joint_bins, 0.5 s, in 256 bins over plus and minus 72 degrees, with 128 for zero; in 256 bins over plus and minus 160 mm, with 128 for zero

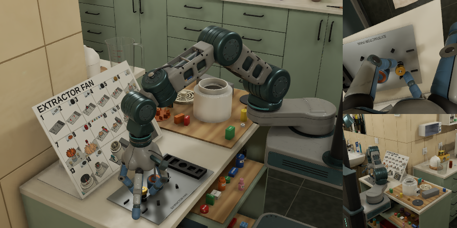R joints -30 -37 44 75 0 62 42, 386 521 46, 0 -1 -100, 90 43 -1, 29, tips 0 -23 156, 128 0 134, 0 25 157, -125 0 136. Torso joints 518. Base. Camera -176 1286 797, 46 -75 -47, -86 -51 -1

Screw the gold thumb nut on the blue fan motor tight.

130 126 129 127 128 128 101 51 128 127 129 126 128 130 128 129 128 128 128 129 128 128 128 128
